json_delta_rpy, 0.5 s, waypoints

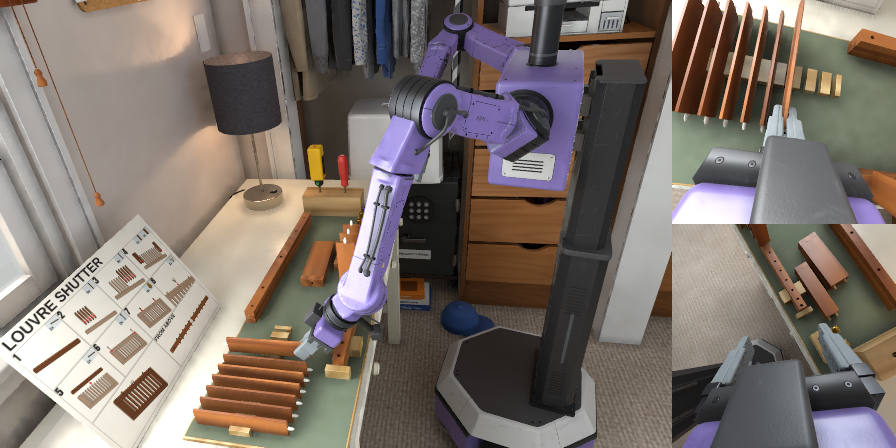R 371 79 201, 7 64 -77, 99 -12 -1, 94. L 402 638 56, 61 14 -78, 23 -97 0, 7. Base. Camera 5 1208 746, 40 -77 -50, -91 -41 -9

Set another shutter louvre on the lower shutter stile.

{"right": {"position": {"x": 0.1, "y": -0.8, "z": 0.1}}, "left": {"position": {"x": -5.5, "y": -28.3, "z": 123.1}, "rotation": {"roll": -8.8, "pitch": 33.9, "yaw": -2.8}, "grip": 0.00}}
